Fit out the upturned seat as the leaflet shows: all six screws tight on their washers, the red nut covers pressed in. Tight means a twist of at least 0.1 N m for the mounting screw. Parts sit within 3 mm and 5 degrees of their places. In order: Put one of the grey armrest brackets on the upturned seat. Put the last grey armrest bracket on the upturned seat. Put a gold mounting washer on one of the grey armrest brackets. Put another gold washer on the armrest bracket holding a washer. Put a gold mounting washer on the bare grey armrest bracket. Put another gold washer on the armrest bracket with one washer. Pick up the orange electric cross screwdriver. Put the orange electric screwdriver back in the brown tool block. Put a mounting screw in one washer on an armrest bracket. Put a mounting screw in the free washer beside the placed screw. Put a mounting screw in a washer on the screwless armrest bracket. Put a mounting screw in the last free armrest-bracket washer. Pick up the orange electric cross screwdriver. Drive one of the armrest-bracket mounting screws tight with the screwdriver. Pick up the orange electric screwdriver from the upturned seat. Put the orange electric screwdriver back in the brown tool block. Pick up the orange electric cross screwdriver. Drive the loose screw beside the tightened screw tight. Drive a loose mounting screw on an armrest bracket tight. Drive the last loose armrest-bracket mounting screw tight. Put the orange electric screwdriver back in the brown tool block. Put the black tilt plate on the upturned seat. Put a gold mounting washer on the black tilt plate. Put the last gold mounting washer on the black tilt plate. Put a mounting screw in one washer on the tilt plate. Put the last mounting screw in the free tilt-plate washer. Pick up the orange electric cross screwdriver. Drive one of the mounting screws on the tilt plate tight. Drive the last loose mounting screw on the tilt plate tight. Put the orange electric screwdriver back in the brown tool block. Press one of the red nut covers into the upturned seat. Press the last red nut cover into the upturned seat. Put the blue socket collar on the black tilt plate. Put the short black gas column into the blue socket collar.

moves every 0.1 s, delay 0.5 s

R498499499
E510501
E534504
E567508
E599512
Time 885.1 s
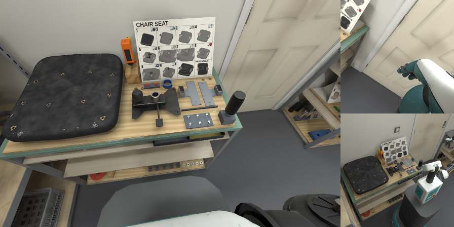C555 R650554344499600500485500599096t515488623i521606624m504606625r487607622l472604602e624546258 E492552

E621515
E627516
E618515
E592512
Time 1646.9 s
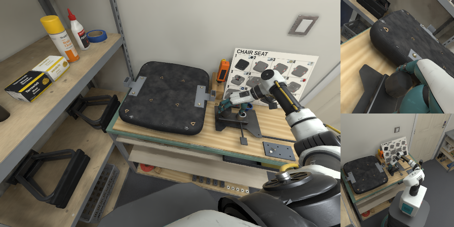C551 R577648365489599501402489515090t515496625i525605625m506598626r490542556l478541551e600594284 E480550

hold
hold
hold
R499495498500501499500
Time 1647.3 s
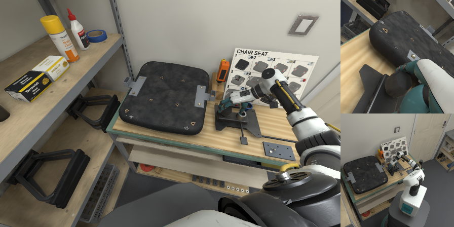C551 R577647365490599501402489515090t515496625i525604625m506598626r490542556l478541551e600593284 E480550

R499495498500503499500
R500494499500504499500
R500494499500506499500
R499494499500507499500
R499494499500507499500
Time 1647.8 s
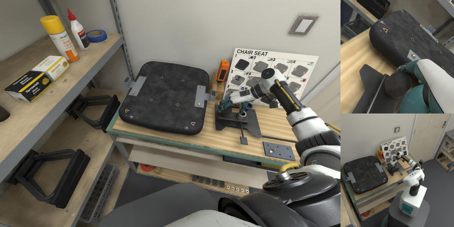C551 R577647365490599501402490515090t515496625i525605625m506597626r490543556l478541551e600593284 E480550

R500494499500507499500
R500494499500508500500
R500495498500508500500
R500496498500508500500t503539499i497484504l500501500
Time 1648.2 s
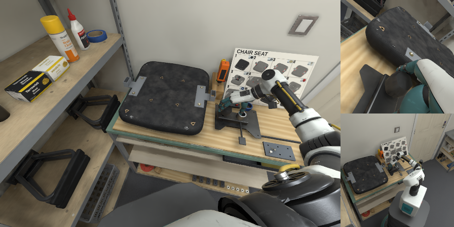C551 R577647365490599502403490521090t515496625i524605625m505597626r490543556l478541551e602592282 E480550

R500497498500506499500
R500498499501505500500t505539499
R499499499501504500500
R499500498
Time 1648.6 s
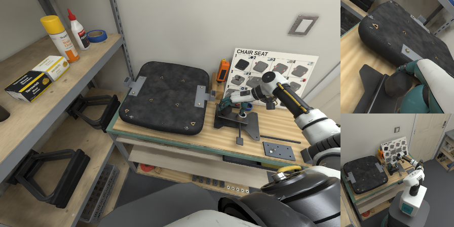C551 R577646366490600503406490532089t513496625i524604625m506597626r490543556l478541551e605589280 E480550

R500500498500501500500
R500501498
R500501498t506539499i496485503
R499501498
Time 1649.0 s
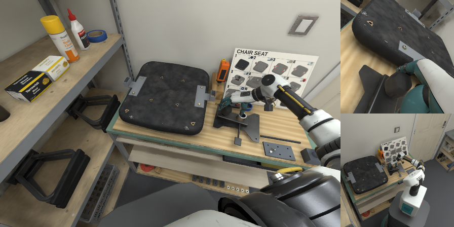C551 R578647366491600504408490539089t513496624i524604625m506597626r490543556l478542551e607587278 E480550

hold
hold
hold
R500495499500500499500
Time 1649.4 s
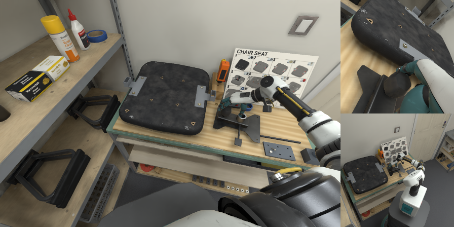C551 R578648366492600504409491540089t513496624i524604625m506597626r490543556l478542551e607587277 E480550

hold
hold
hold
hold
R499494498500500499500i497486503m501484499
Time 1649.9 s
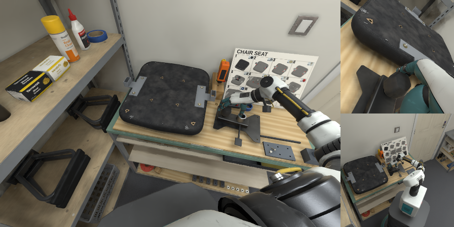C551 R578649366492600504409491540090t513495624i524604625m505596626r490543556l478542551e607588278 E480550

hold
hold
hold
R499494498500500499500t501540499i498487503m502485499
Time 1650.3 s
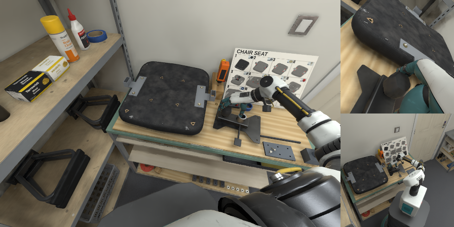C551 R578648366493600504409492540090t516495624i523604625m505596626r490543556l478542551e607588278 E480550

hold
hold
Rt500540499
R499498499500500500500t499536500i498489503m501486499
Rt499516502i499495502m501494500
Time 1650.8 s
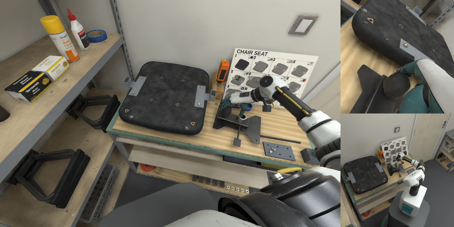C551 R578648366494600504408493539090t517494624i523603625m505595626r490543556l478542551e607587277 E480550

Rt500499500i500501500m500501500
Rt500497500i500502499m500503500
Rt501497499i500502499m500505500
Rt500496499i500502499m501509499r500499502l500499501
Rt499496499i500503499r500498506l501498505
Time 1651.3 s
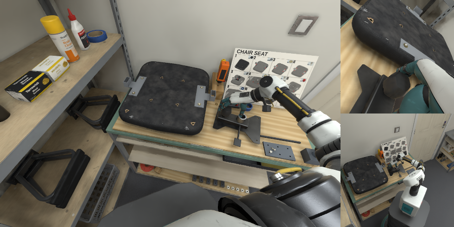C551 R578648366494600504408493539089t517494624i523603625m505595626r490543556l478542551e607588277 E480550

Rt499497499i501504498r500499505l500499503
Rt499500500r500499503l501498505
Ri501504499r500500502l500500503
Rr500500502
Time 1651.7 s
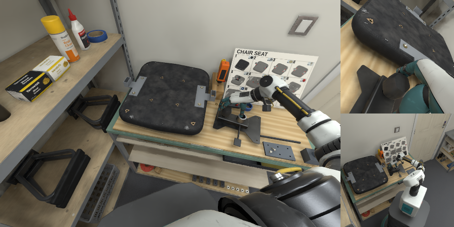C551 R578648366494600504408493539096t517490624i523603625m505600626r490543556l478542551e607588278 E480550

Rr500500502l500500502
Ri500499500r500500502
Rr500500502
Rr500500502l501500501
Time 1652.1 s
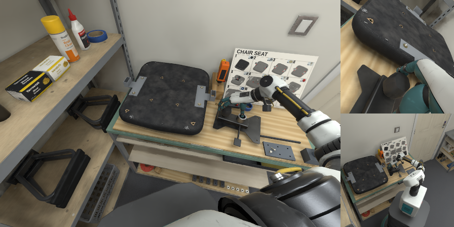C551 R578648366494600504408493539096t516487623i524605625m506606625r490541561l478540556e607588278 E480550

hold
R499498499500500501500
R499496498500501502500r500499501l500499501
R499492498501501503500
R499484498
R499477499
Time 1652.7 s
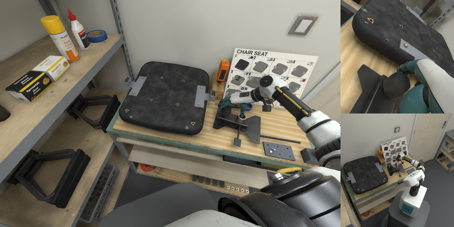C551 R578648366494600503408493539096t515488623i524606624m506606625r490541565l478540559e607588278 E480550

R499474497499499499500
R499474495499497498500
R499477493498495497500
R498482492498494497500
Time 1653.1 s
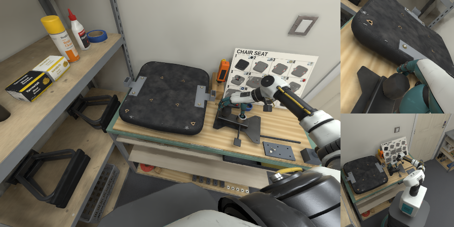C551 R578647366491600504409490540096t515488623i524606624m506606625r490540566l479539560e608586277 E480550

R498487492498495497500
R498491493499496498500
R499494495499498499500
hold
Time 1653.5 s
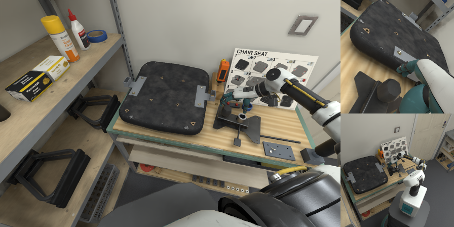C551 R578638365492600503408491539096t515488623i524606624m506606625r490540566l478539560e612576278 E480550

hold
hold
hold
B498497502
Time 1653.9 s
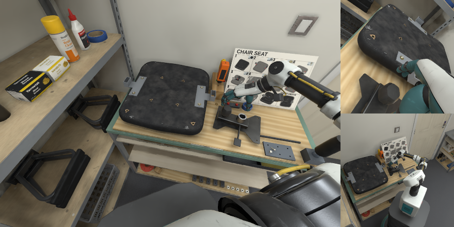C551 R578633362496600501405496532096t515488623i524606624m506606625r490540566l478539560e613570278 E480550

B495494506
B493490510
B490486514
B487481517
B485478520
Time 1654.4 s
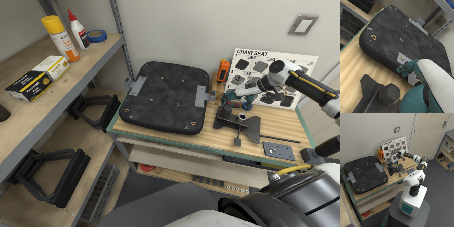C551 R578632362496600500405496532096t515488623i524606624m506606625r490540566l478539560e613569278 E480550

B483476523
B481473526
B479470528
B479469529
